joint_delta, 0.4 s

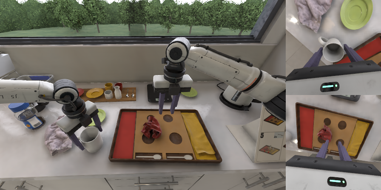R joints 84 28 -73 91 85 -104 61, 489 -126 168, 0 0 -100, 0 -100 0, 40. L joints 109 43 -123 108 -82 67 -65, 438 214 66, 0 0 -100, 84 -55 0, 90. Torso joints 400. Base. Head -3 39. Camera 155 -5 530, 78 -4 -63, -5 -100 0

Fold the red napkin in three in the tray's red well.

R504502492501504506501500 L506502504501506507498512 T501 B500500500
